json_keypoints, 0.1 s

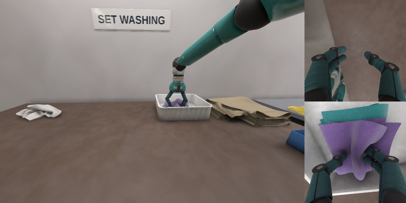R 499 -541 50, 0 1 -100, -73 -69 -1, 40, tips 0 -29 145, 12 28 146, -12 28 146. L 604 258 217, 20 3 -98, 64 -76 11, 44, tips 0 31 145, 12 -30 147, -12 -30 147. Base. Head -42 20. Camera 177 -62 282, 70 -63 -34, -67 -74 0
{"right": {"points": [499.2, -541.6, 170.2, 521.1, -520.5, 50.4, 477.7, -561.3, 50.0], "thumb": [0.0, -28.9, 145.0], "index": [11.5, 27.8, 145.8], "middle": [-11.5, 27.6, 145.8]}, "left": {"points": [580.4, 255.2, 334.3, 624.6, 234.0, 220.2, 583.7, 282.9, 213.3], "thumb": [0.0, 31.2, 145.3], "index": [11.5, -30.1, 146.8], "middle": [-11.5, -29.9, 146.6]}, "base": [0.0, 0.0, 0.000], "head": [-0.733, 0.348]}

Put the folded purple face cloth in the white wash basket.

{"right": {"points": [497.2, -543.9, 168.2, 525.4, -516.8, 48.4, 469.4, -569.5, 48.0], "thumb": [0.0, -39.9, 146.0], "index": [11.5, 36.9, 146.8], "middle": [-11.5, 37.6, 146.8]}, "left": {"points": [580.7, 254.9, 334.7, 625.0, 233.7, 220.6, 583.9, 282.8, 213.7], "thumb": [0.0, 30.8, 145.3], "index": [11.5, -29.5, 146.8], "middle": [-11.5, -29.7, 146.6]}, "base": [0.1, 0.2, 0.000]}
